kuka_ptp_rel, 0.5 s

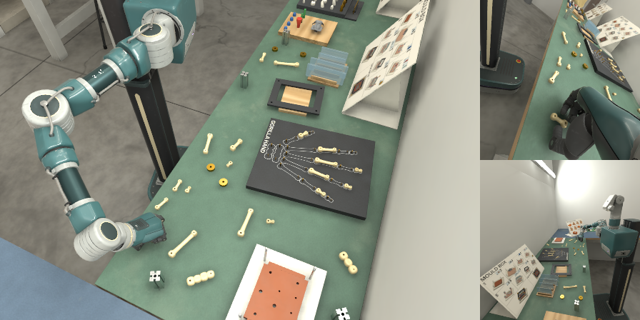R joints 88 121 -107 74 132 -85 -115, 129 -615 2, 0 0 -100, 51 86 0, 12, tips 18 28 106, 17 66 108, 6 43 74, -10 40 66, -21 40 59. Torso joints 656. Base. Camera 439 -959 877, -10 59 -80, 99 16 -1

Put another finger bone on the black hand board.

PTP_REL {A1 0.34, A2 -0.26, A3 -0.84, A4 -0.32, A5 0.09, A6 0.41, A7 -0.38}
GRIP(6.6)
SET_thumb({thumb_x 0.1, thumb_y 5.2, thumb_z 0.0})
SET_index({index_x 1.3, index_y -5.0, index_z 0.1})
